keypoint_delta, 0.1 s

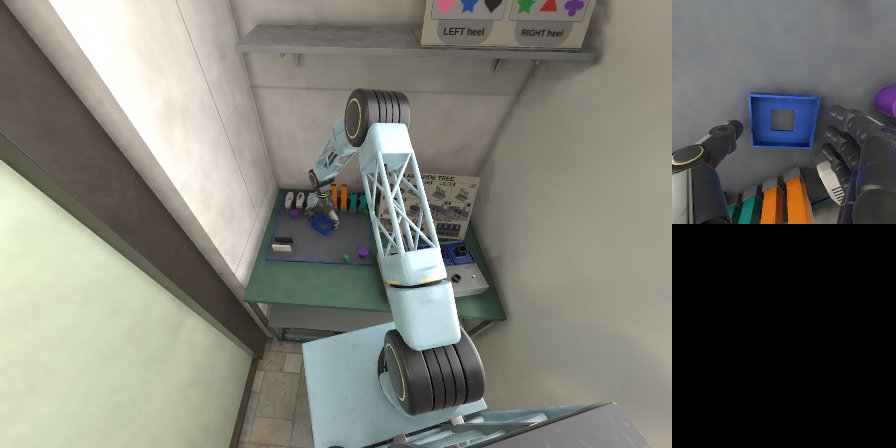R -61 900 769, -1 100 1, -79 -2 61, 111, tips 0 -68 176, 30 66 178, 0 66 178, -30 66 178. Base. Camera 952, 0 77 64, 100 0 0

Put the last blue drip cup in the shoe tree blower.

R502506501502501496493500500t500500500i500500500m500500500r500500500 B500500500
